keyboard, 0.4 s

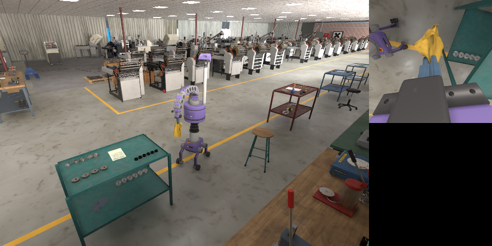R -80 1029 2169, 1 100 0, -47 0 -88, 4. Base. Camera 1256, 0 43 90, 100 0 0

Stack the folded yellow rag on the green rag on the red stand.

> d2 s1 x4 B -78 27 3.1
